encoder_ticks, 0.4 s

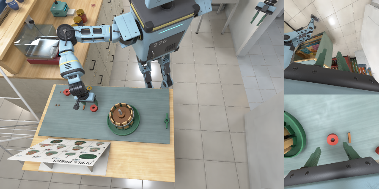R joints 72 114 -80 107 97 -68 -157, 218 -631 103, 0 1 -100, -51 -86 -1, 72. L joints 60 118 -61 85 139 -85 -101, 234 640 248, 20 -44 -87, 92 38 2, 34. Torso joints 492. Base. Camera 765 -473 1051, -43 16 -89, 44 90 -4
2867,3341,1136,3265,3152,1275,267,72,2731,3392,1357,3017,3631,1084,902,34,492,0,0,2048

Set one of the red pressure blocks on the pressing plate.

2856,3332,1102,3260,3136,1322,263,72,2731,3392,1357,3018,3631,1084,903,34,492,0,0,2048
